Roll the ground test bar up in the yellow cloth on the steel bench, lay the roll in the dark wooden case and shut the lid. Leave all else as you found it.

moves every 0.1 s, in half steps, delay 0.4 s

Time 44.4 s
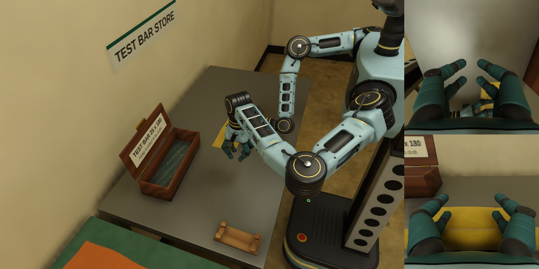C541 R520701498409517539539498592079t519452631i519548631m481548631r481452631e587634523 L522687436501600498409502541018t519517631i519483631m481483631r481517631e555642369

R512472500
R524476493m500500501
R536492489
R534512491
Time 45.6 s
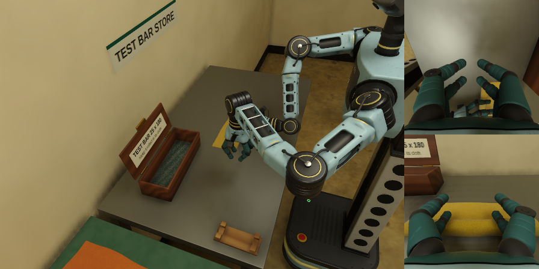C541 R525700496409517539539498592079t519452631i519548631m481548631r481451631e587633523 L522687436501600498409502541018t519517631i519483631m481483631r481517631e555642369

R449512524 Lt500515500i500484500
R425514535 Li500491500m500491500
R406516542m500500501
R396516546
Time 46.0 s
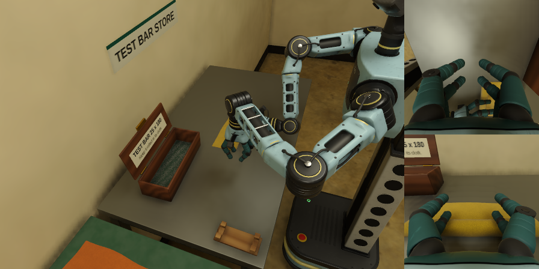C541 R525700496409517539539498592079t519452631i519548631m481548631r481452631e587633523 L522687436501600498409502541030t519524631i519477631m481477631r481523631e555642369

R392514548
R388514550
R384516551
R386516549
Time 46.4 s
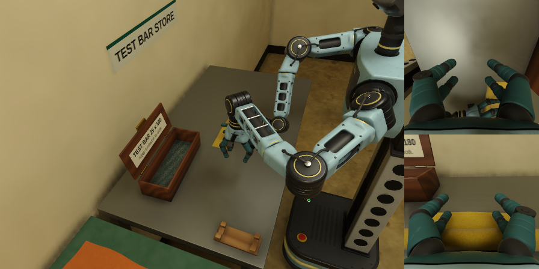C541 R513701501410517539540499592079t519452631i519548631m481549631r481452631e587634524 L522687436501600498409502541053t519535631i519465631m481465631r481535631e555642369

R398512544m500499500
R413508537 L504498500
R435504531
R457494524
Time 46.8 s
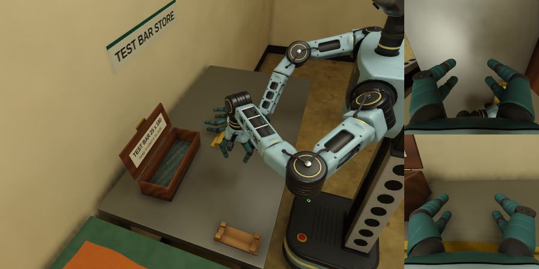C541 R495703509410519539540499592079t519452631i519548631m481549631r481452631e587639523 L522687436501600498409502541053t519535631i519465631m481465631r481535631e555642369

R479476515
R498456508
R526432499
R554420496498504502500
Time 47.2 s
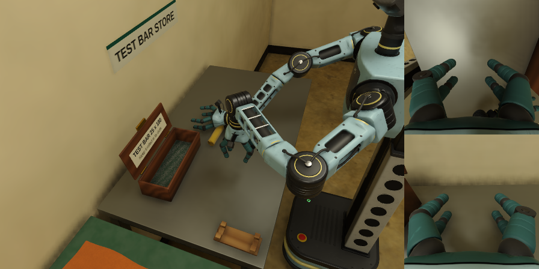C541 R481703515410520539539499592079t519452631i519548631m481548631r481452631e589648518 L522687436501600498409502541053t519535631i519465631m481465631r481535631e555642369

R588424507484516495500
R613438524465532487500
R636456543449548480500
R646470556439556474500
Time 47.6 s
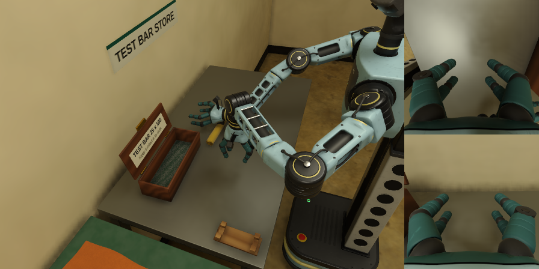C541 R481697515410518539539498592079t519452631i519548631m481548631r481452631e588644520 L522687436501600498409502541053t519535631i519465631m481465631r481535631e555642369

R655480562435562473500
R657482564433564471500 L504498506
R657484566433564471500 L505500524
R655480570433564471500 L508502550
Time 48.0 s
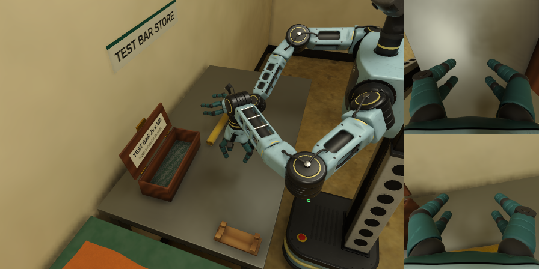C541 R498689520418532548554512583079t519452631i519548631m481548631r481452631e588627533 L522687436501600498409502541053t519535631i519465631m481465631r481535631e555642369

R655482574433564469500 L509504586
R657482576431564469500 L512506614
R663484576431564469500 L513506636
R665484576431564469500 L512504646
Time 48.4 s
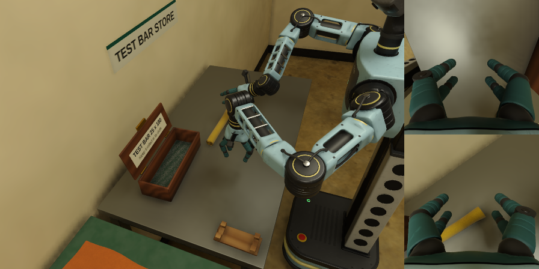C541 R524688530443561554580527554079t519452631i519548631m481548631r481452631e595618551 L522687438501600498409502541053t519535631i519465631m481465631r481535631e555642370

R663484572431564469500 L512504652
R655484568433562471500 L512504656
R636486559441554474500 L512506652
R614488548451546478500 L512506640
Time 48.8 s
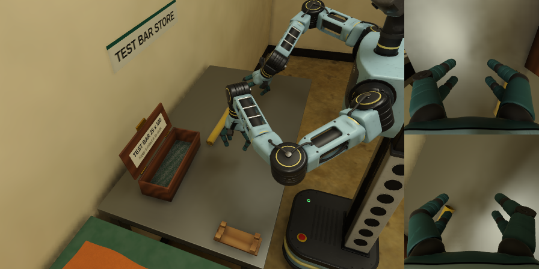C541 R549687542470586541596526513079t519452631i519548631m481548631r481452631e612616571 L524688455502600498409503541053t519535631i519465631m481465631r481535631e549646382

R581492533463534483500 L508506612
R553494520475522487500 L505506580
R528496509486512493500 L502504544
L501502520
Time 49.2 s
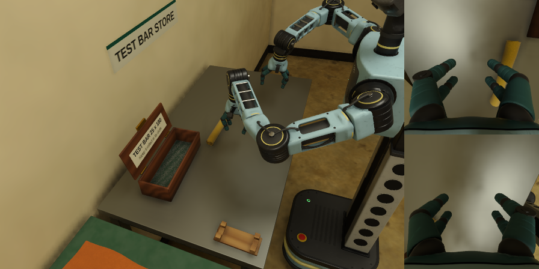C541 R574686551493599514596511476079t519452631i519548631m481548631r481452631e638620585 L525689479502600497409503541053t519535631i519465631m481465631r481535631e543648404

R506498500
L502500500502500500500
hold
hold
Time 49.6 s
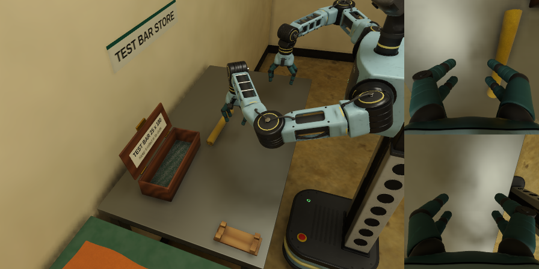C541 R583685555500600501593501463079t519452631i519548631m481548631r481452631e651623587 L526690492501600497409503541053t519535631i519465631m481465631r481535631e544647419

hold
hold
R500498496 L500498496
Re492494498 L500498494
hold
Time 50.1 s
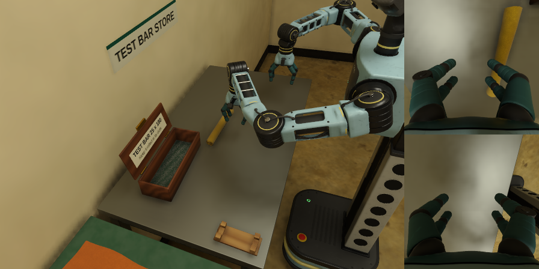C541 R583685555500600500593500463079t519452631i519548631m481548631r481452631e652623587 L526690493502600498409502541053t519535631i519465631m481465631r481535631e544647419

R502498496
L502500496
hold
hold
B501500500
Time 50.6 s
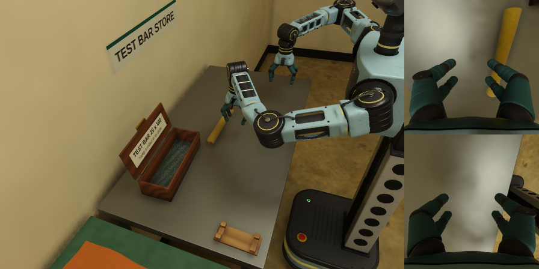C541 R583685554500600500593500463079t519452631i519548631m481548631r481452631e651622587 L526690492501600498409502541053t519535631i519465631m481465631r481535631e544647419

B508498500
B520495500
B533492499
B539491499
B537491499
